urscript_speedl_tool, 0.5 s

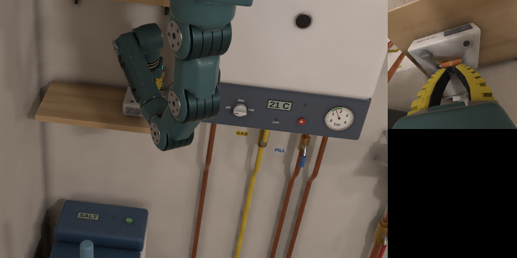R -40 951 1542, 2 92 39, -100 0 6, 15. Camera 2131, 6 57 82, 99 -10 0

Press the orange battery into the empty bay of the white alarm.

speedl(in_tool([0.005, 0.000, 0.013, 0.00, 0.00, 0.00]), a=5)
rq_move(216)
